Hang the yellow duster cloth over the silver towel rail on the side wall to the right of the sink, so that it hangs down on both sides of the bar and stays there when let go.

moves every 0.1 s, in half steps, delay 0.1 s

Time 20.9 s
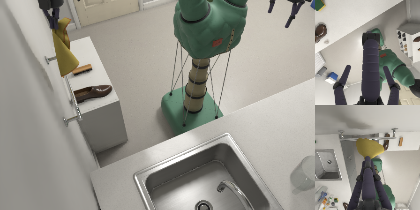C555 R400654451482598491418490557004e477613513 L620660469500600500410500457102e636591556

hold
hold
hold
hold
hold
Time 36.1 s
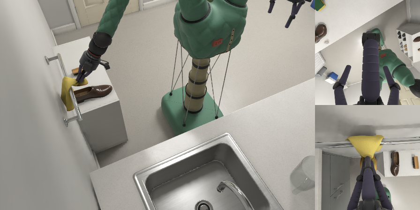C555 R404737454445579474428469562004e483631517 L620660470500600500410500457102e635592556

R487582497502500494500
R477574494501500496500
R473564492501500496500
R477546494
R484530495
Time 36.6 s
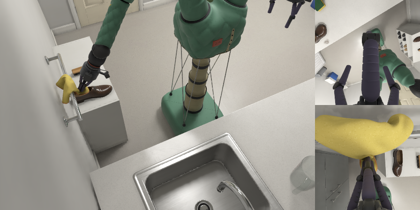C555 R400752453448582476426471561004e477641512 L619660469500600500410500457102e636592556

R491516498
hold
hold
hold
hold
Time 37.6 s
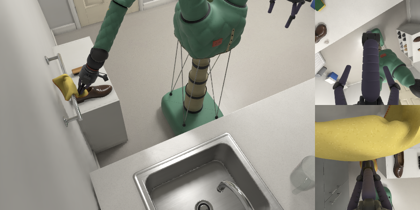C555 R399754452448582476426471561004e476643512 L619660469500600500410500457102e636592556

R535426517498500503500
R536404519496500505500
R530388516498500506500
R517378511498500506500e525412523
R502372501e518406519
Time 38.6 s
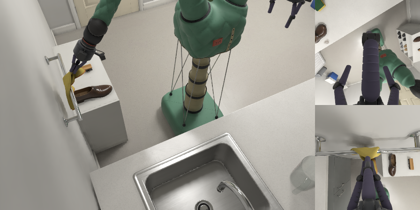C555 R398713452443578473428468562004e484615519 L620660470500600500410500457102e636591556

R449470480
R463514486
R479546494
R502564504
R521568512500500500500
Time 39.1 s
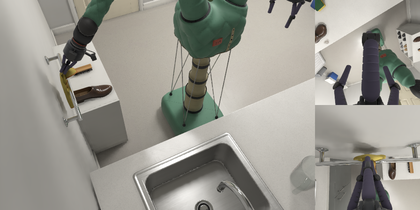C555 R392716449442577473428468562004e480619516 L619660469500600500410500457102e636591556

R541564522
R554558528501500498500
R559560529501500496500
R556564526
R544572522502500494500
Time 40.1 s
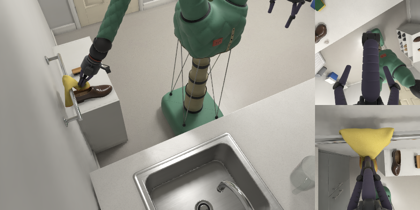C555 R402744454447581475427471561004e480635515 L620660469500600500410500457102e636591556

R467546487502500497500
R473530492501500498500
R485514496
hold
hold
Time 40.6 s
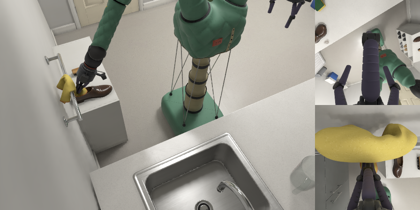C555 R397751451448582476426471561004e475641511 L620660469500600500410500457102e636591556

hold
hold
hold
hold
R500496503
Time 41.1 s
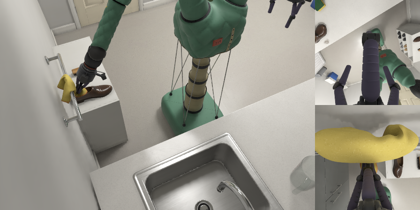C555 R397751451448582476426471561004e475641511 L620660469500600500410500457102e636591556

hold
R500494503
hold
hold
hold
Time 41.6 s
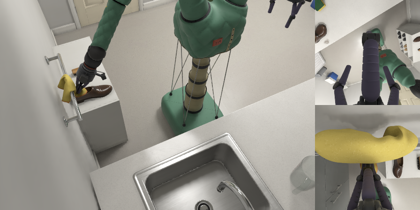C555 R397751451448582476426471561004e475641511 L620660470500600500410500457102e636591556

hold
hold
hold
hold
hold
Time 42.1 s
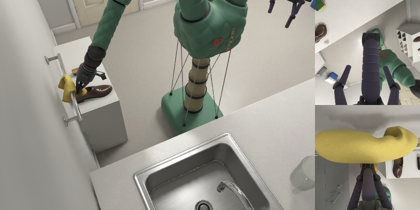C555 R397751451448582476426471561004e475641511 L620660470500600500410500457102e636591556

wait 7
R500496503500500500540
R500496503500500500540
R500496503500500500540
R503498502500500500540
R503498502500500500540
R503498502500500500537
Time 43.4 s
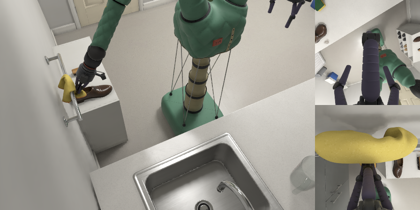C555 R397751451448582476426471561020e474641510 L620660470500600500410500457102e636591556

hold
hold
R506492505
R514488508500500497500
R527478514501500496500
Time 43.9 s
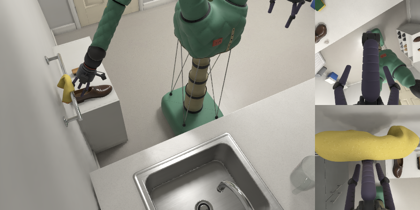C555 R397751451448582476426471561050e475640511 L620660469500600500410500457102e636591556

R546468519502500494500
R567456525503500490504
R590444528506500487500
R604434527507500485511
R616428521508500483500
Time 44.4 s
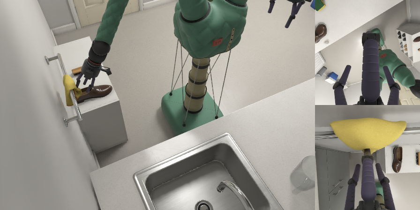C555 R408744455453585478424474560052e480628514 L620660470500600500410500457102e636591556

R617428517508500483511
R611430512507500485500
R595442509506500487500
R572456509504500488500
R549470506
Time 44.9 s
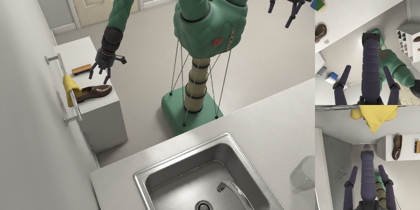C555 R429732457461590481422479559068e489613519 L620660470500600500410500457102e636591556

hold
R513490503501500498503
hold
hold
R502496504
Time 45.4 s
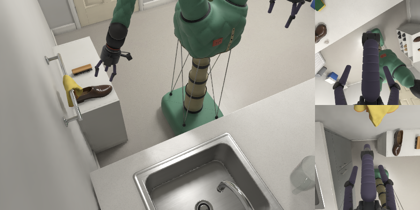C555 R433729457463591482422480559068e491611520 L619660469500600500410500457102e636591556

hold
hold
hold
hold
hold
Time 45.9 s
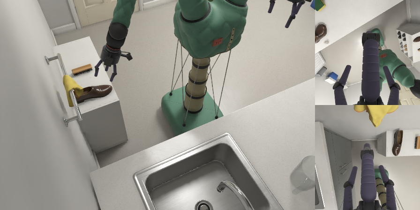C555 R433729457463591483422480559071e491611520 L620660470500600500410500457102e636591556

hold
hold
hold
hold
hold
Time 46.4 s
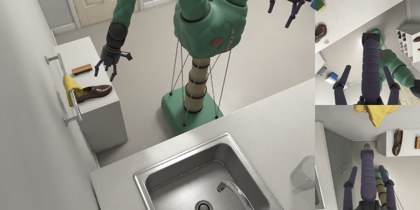C555 R433729457463591483422480559071e491611520 L620660470500600500410500457102e636591556

hold
hold
hold
hold
hold
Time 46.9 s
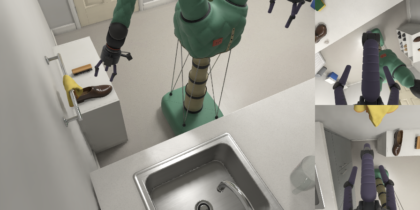C555 R433729457463591483422480559071e491611520 L620660470500600500410500457102e636591556

hold
hold
hold
hold
hold
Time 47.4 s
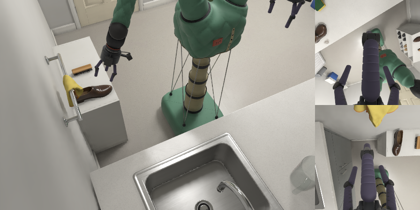C555 R433729457463591483422480559071e491611520 L620660470500600500410500457102e636591556

done
